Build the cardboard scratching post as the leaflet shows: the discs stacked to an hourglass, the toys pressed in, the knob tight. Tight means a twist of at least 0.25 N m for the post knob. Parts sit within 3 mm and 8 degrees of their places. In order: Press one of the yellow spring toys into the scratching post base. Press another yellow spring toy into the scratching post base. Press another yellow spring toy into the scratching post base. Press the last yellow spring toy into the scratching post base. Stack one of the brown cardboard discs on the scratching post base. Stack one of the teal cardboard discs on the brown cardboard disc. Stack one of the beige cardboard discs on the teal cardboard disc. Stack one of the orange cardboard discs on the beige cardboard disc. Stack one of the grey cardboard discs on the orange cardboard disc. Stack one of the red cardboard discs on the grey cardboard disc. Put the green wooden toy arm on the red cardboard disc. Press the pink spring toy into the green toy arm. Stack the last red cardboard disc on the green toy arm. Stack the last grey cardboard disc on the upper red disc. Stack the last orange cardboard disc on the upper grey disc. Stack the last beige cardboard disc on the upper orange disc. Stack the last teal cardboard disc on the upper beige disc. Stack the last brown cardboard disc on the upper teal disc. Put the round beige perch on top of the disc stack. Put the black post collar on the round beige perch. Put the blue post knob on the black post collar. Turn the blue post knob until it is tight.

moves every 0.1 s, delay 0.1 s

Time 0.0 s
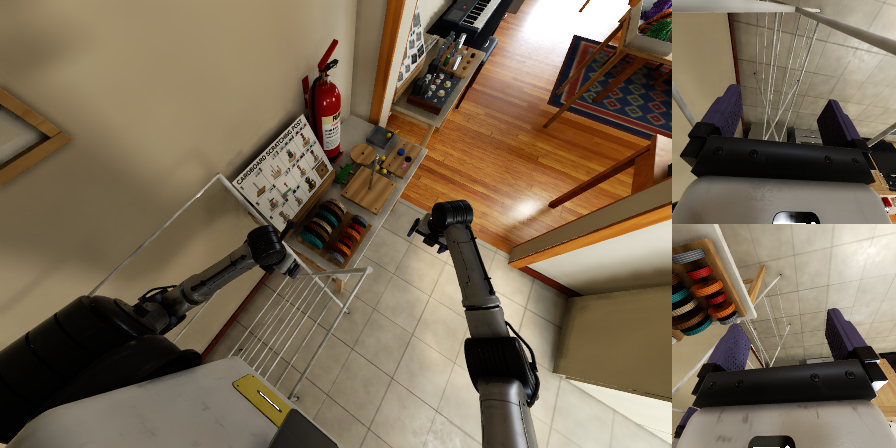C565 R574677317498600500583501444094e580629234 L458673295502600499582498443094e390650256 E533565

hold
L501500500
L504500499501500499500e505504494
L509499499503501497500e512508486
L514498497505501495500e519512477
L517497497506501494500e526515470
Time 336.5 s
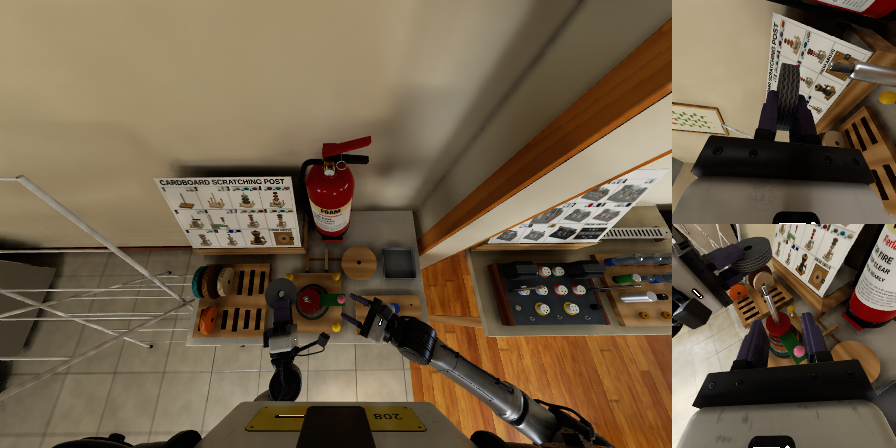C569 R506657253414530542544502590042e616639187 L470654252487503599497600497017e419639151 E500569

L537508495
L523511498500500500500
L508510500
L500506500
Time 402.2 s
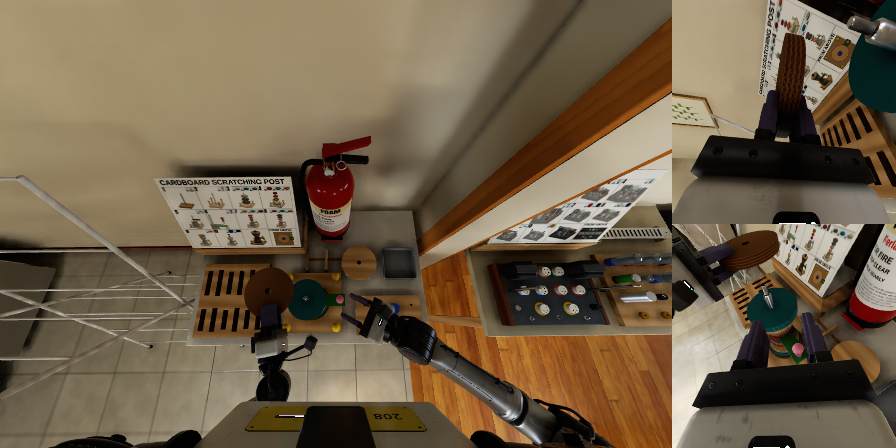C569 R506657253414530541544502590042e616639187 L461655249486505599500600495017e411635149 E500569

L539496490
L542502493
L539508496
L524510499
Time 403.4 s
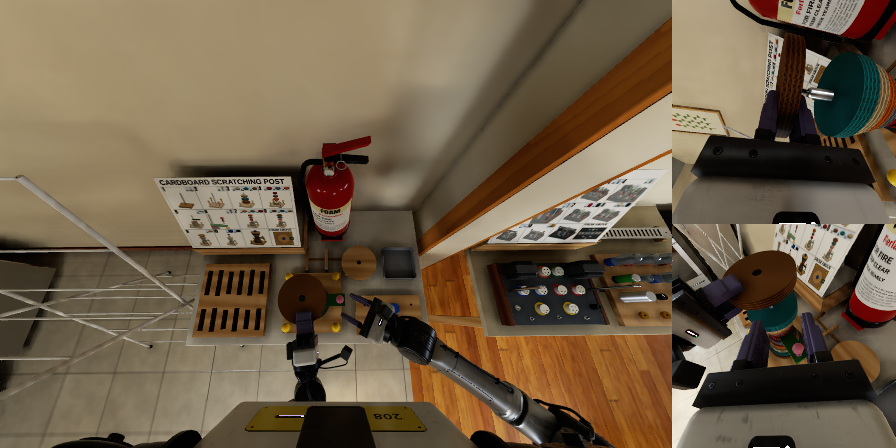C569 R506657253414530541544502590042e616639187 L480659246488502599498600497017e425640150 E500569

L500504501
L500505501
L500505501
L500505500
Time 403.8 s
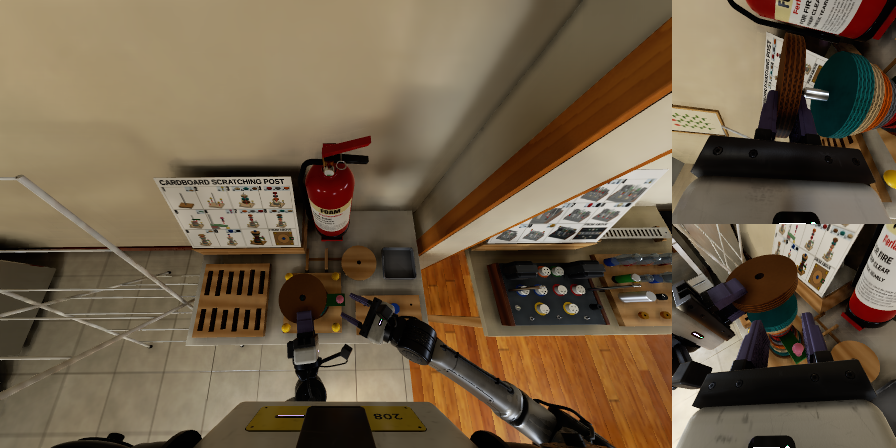C569 R506657253414530541544502590042e616639187 L480661246488502599498600497017e425641151 E500569

L500505500
L501505500
L501505500
L500505500
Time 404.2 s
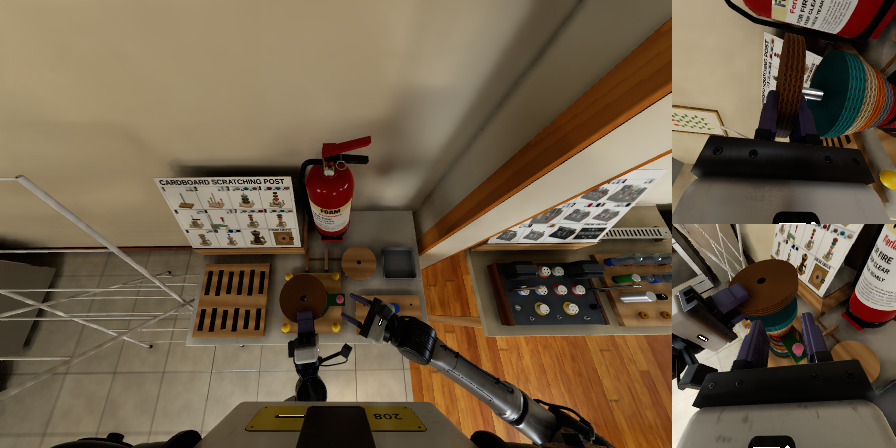C569 R506657253414530541544502590042e616639187 L480663246488502599498600497017e425642152 E500569

L500505500
L500505500
L500505500
L500505500
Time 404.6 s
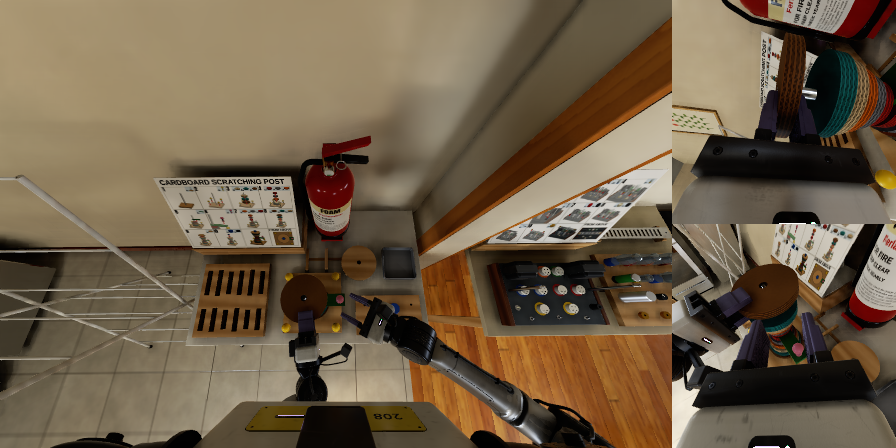C569 R506657253414530541544502590042e616639187 L480665246488503599498600497017e425642153 E500569

L500505500
L500505500
L500505500
L500505500
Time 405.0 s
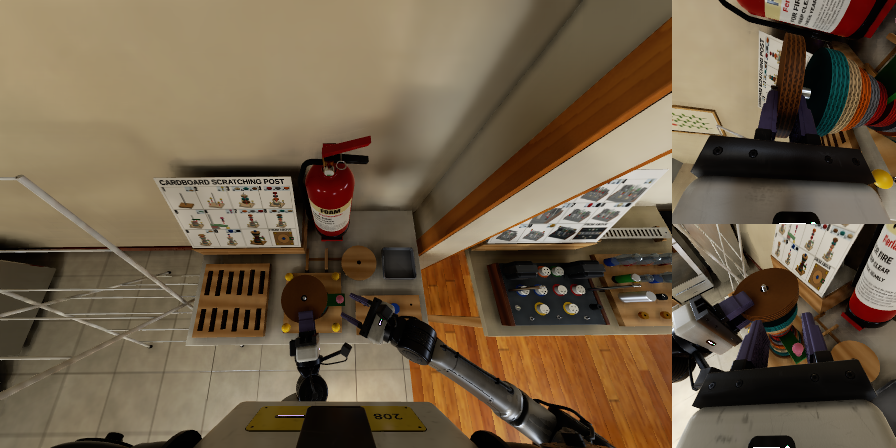C569 R506657253414530541544502590042e616639187 L480667246488503599498600497017e425643154 E500569

L500505500
L500506500
L500505500
L500503500
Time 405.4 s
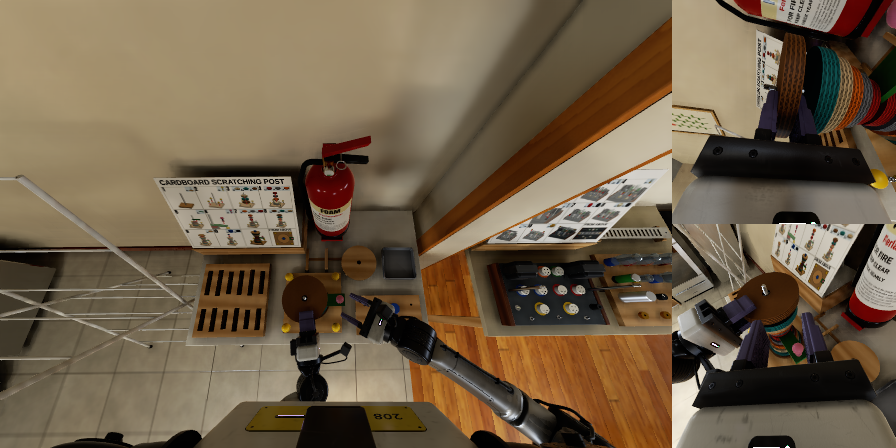C569 R506657253414530541544502590042e616639187 L480670246488502599498600497017e425643155 E500569

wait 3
L500500500500500500515
L500500500500500500507
hold
hold
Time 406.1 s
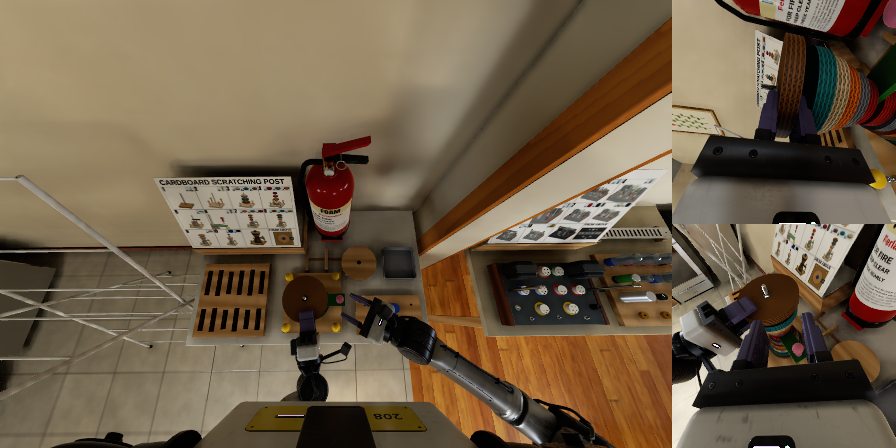C569 R506657253414530541544502590042e616639187 L480670246488503599498600497019e425643155 E500569

hold
hold
hold
hold
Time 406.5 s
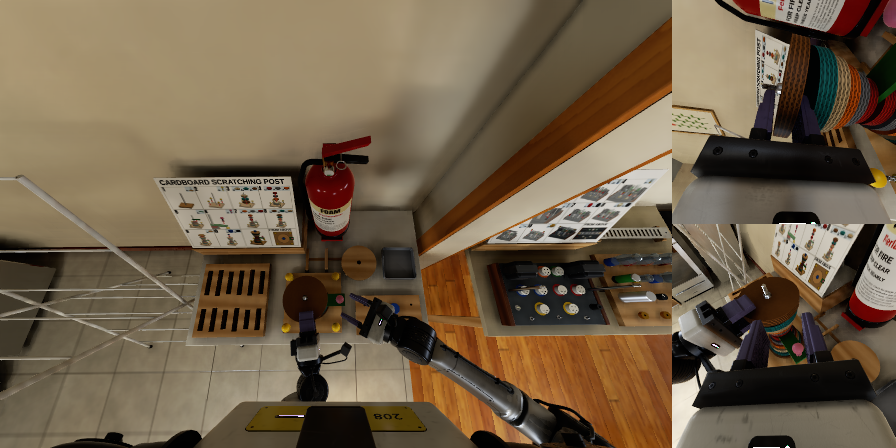C569 R506657253414530541544502590042e616639187 L480670246488503599497600497024e425643155 E500569

L500500498
L501500491
L502500485
L502500481
L502499483
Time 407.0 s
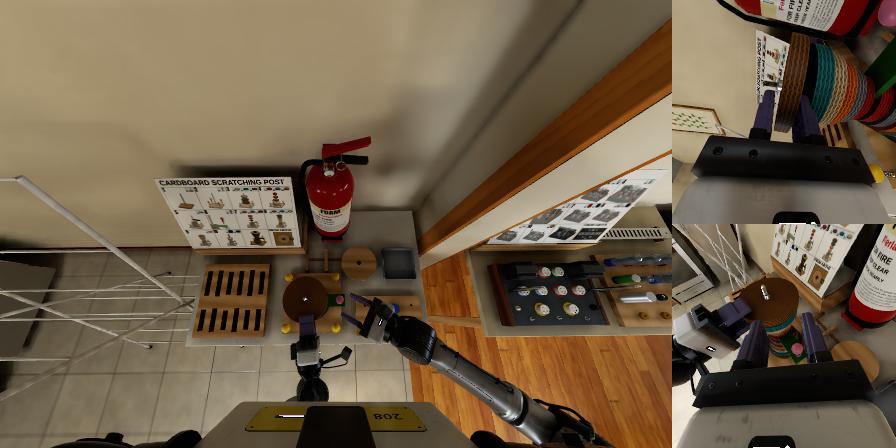C569 R506657253414530541544502590042e616639187 L481670242488503599498600497024e424642152 E500569

L502499485
L502500488
hold
L500500499
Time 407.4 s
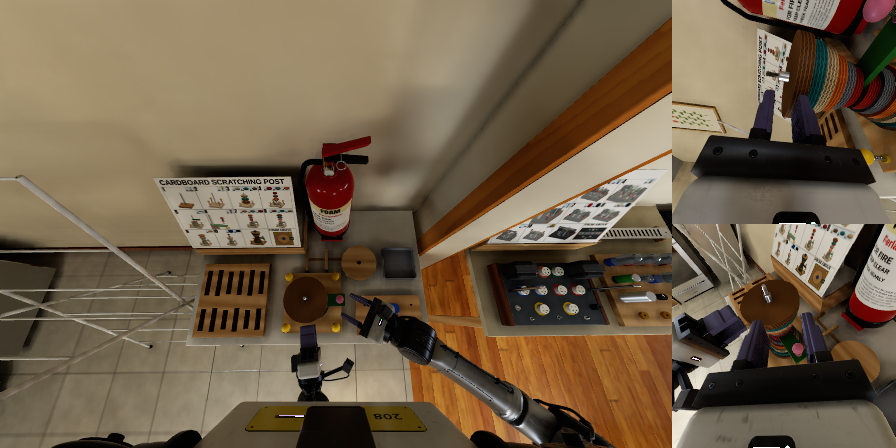C569 R506657253414530541544502590042e616639187 L482670236488503599498600497024e424640150 E500569

hold
hold
hold
R500504500501499498500
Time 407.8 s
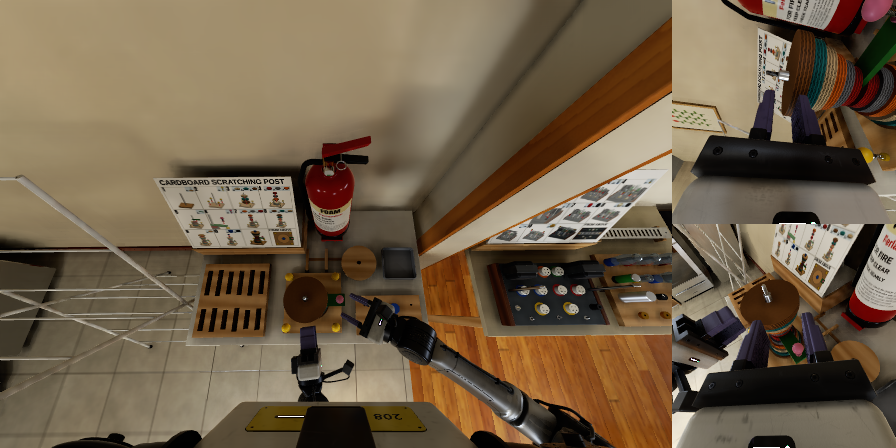C569 R506657253414530541544502590042e616639187 L482669236488503599498600497024e424640150 E500569

R500510499502498494500
R500517498503497490500e499502505
R502523498505496485500e500502508
R505528500506496481500e500502510
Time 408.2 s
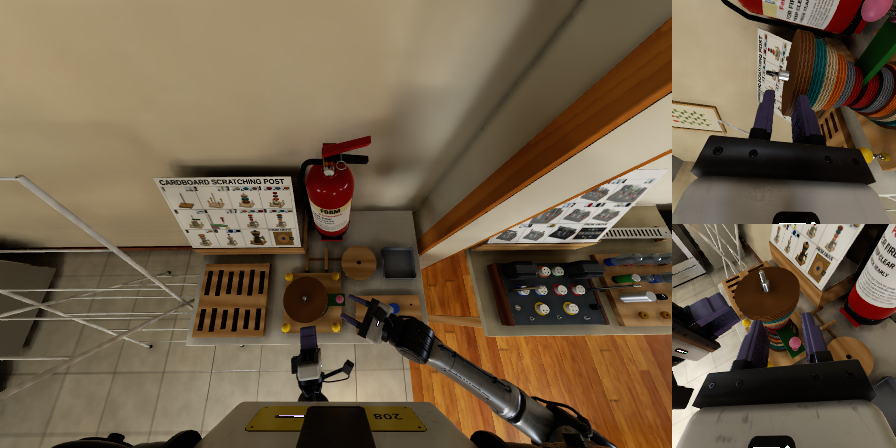C569 R506664252417540540540492591042e615639189 L481669236488503599498600497024e424640150 E500569

R508532503507497478500e500502512
R512535505509497475500e499503514
R517535509511498473500e500503514
R521532513513500471500e499502515
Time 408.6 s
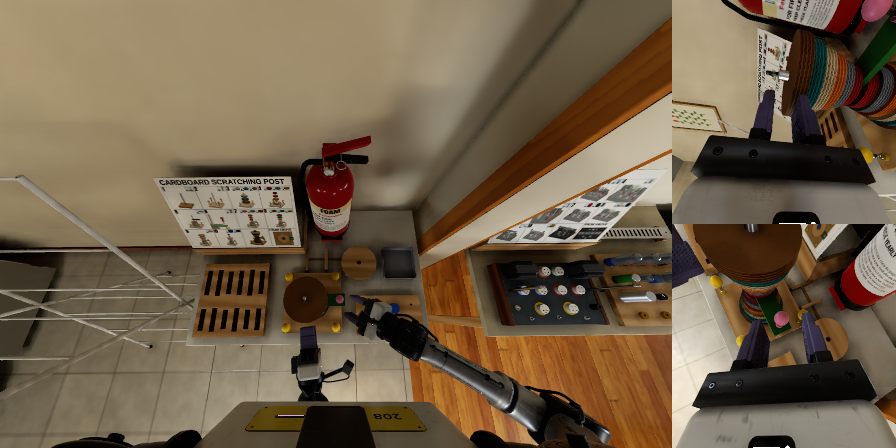C569 R511679254434561543528467590042e615640195 L481669236488503599498600497024e424640150 E500569

R524527517514502471500e499502516
R526521519515503473500e499502516
R527514521516504475500e500502515
R526507522517505477500e500501514
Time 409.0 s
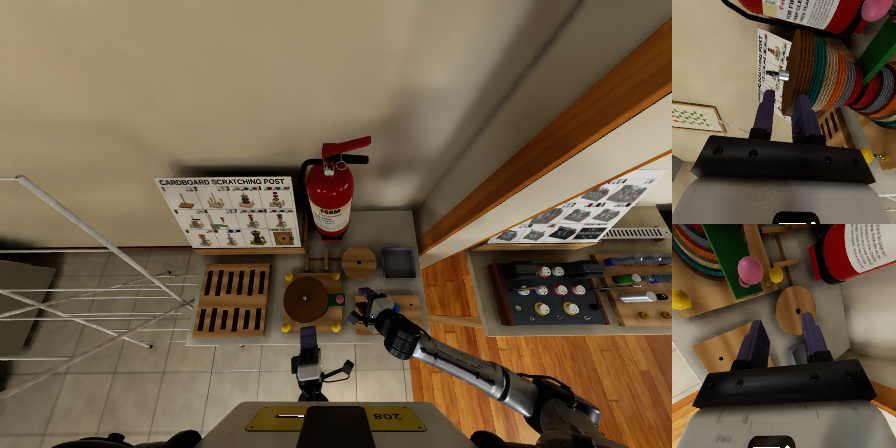C569 R522689262463570561513439578042e615641201 L482669236488502599498600497024e424640150 E500569

R524502521517505480500e499500513
R520498519516505483500e499500511
R516495515514505487500e499501509
R512494512512504490500
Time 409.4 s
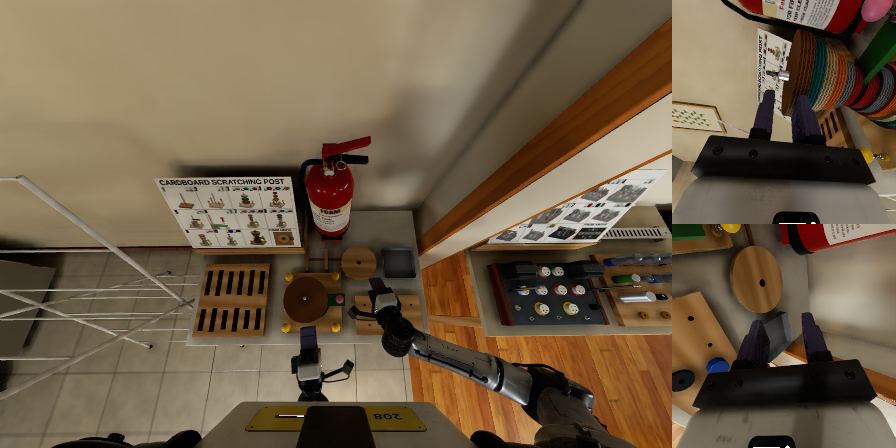C569 R531689271485560578500421561042e615641206 L482670236488503599498600497024e424640150 E500569

R509495508509502493500e500500505
R505497504505501497500
L500500500
hold
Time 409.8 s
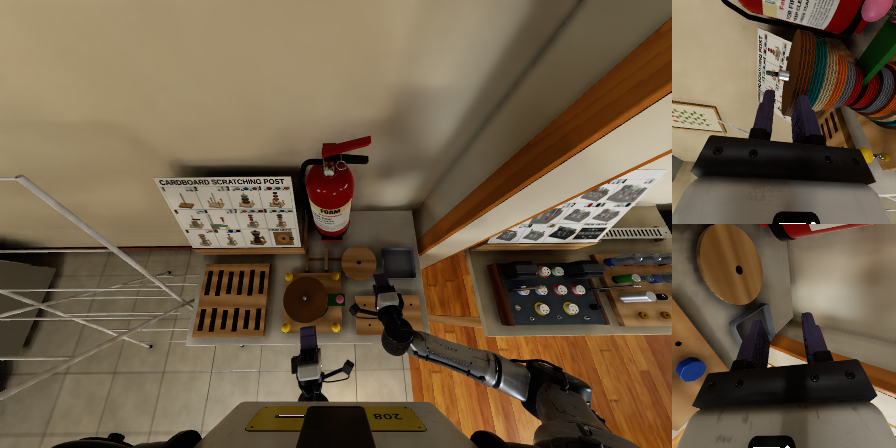C569 R534688274490554584496416554042e615641207 L482669236488503599498600497024e424640150 E500569

hold
hold
R494510504500501500540 L495497498501503500500
R488521507500501500540 L490495496501506500500
R483526508500502500540 L485494496500507500500
